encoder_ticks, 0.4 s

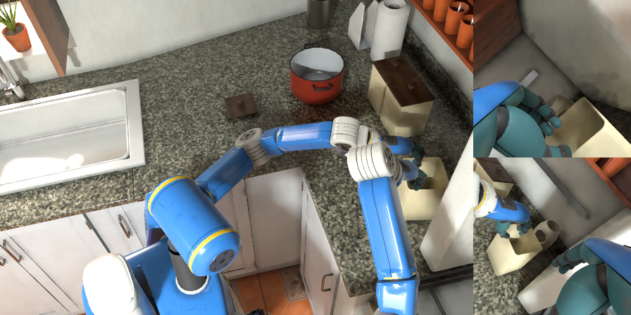R joints 111 52 -50 86 -97 108 -123, 543 -82 317, 0 0 -100, 100 0 0, 96, tips 15 -12 123, 21 106 124, 4 106 125. L joints 78 42 -36 88 55 -67 28, 709 31 191, 39 -21 -90, -79 42 -44, 25, tips 15 -27 124, 21 -67 125, 4 -67 125. Torso joints 454. Base. Camera 33 -492 1188, 21 61 -77, 90 -44 -10
3313,2635,1476,3029,939,3280,648,96,15,-12,123,21,106,124,4,106,125,2937,2521,1639,3048,2672,1289,2363,25,15,-27,124,21,-67,125,4,-67,125,454,0,0,2048

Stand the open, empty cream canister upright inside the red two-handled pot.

3313,2635,1477,3029,939,3280,648,96,15,-12,123,21,106,124,4,106,125,2878,2524,1630,3087,2641,1321,2375,9,15,-36,124,21,-57,125,4,-56,125,454,0,0,2048
